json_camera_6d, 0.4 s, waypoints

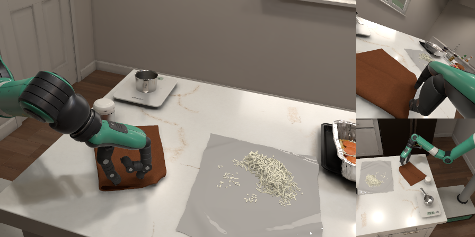R -111 126 735, -1 83 55, 95 -17 26, 19, tips 21 31 153, 23 85 154, 9 54 92. Camera 544, 7 -84 -53
{"arm": {"position": [-0.111, 0.126, 0.735], "rotation": [-0.310, -0.526, 0.792, 0.951, -0.167, 0.262], "gripper": 0.019, "thumb": [0.021, 0.031, 0.153], "index": [0.023, 0.085, 0.154], "middle": [0.009, 0.054, 0.092]}}

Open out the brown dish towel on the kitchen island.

{"arm": {"position": [-0.113, 0.131, 0.745], "rotation": [-0.310, -0.526, 0.792, 0.951, -0.167, 0.262], "gripper": 0.022, "thumb": [0.021, 0.029, 0.153], "index": [0.022, 0.088, 0.155], "middle": [0.009, 0.054, 0.093]}}
